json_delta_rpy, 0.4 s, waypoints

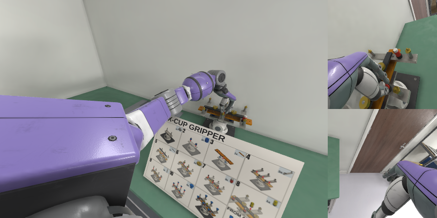R 379 -439 475, 0 0 -100, 98 -18 0, 96, tips 15 -12 123, 21 106 124, 4 106 125, -13 107 122. L 676 395 178, -1 1 -100, -97 24 1, 5, tips 15 -36 124, 25 -54 125, 6 -58 125, -10 -43 56. Base. Head 63 32. Camera 126 79 516, 39 76 -52, 89 -45 0

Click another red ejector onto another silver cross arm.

{"right": {"position": {"x": 0.8, "y": 1.4, "z": 0.1}, "rotation": {"roll": -0.1, "pitch": 0.0, "yaw": 0.0}, "thumb": {"thumb_x": -0.1, "thumb_y": 0.1, "thumb_z": 0.0}}, "left": {"position": {"x": 0.2, "y": -0.2, "z": 0.7}, "rotation": {"roll": -0.2, "pitch": 0.2, "yaw": 0.0}, "grip": 0.07, "thumb": {"thumb_x": -0.2, "thumb_y": 0.9, "thumb_z": 0.0}, "index": {"index_x": -0.3, "index_y": -0.3, "index_z": -0.4}, "middle": {"middle_x": -1.3, "middle_y": -0.7, "middle_z": -0.2}, "ring": {"ring_x": 0.0, "ring_y": 0.8, "ring_z": 0.7}}, "base": {"forward": 0.1, "left": 0.1, "turn_left": 0.0}, "head": {"pan": -0.1, "tilt": 0.0}}
